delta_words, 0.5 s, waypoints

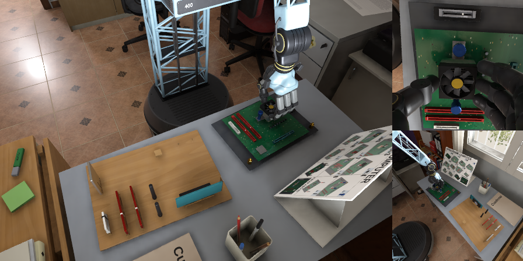R 274 733 678, 1 100 -1, 52 -1 -85, 54, tips 0 -40 176, 30 37 178, 0 37 178, -30 37 178. Camera 1552, -1 79 61, 100 1 0

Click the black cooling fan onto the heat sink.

R right 1 up 3 tipaway 0 open 1t500498500i500501500m500501500r500501500
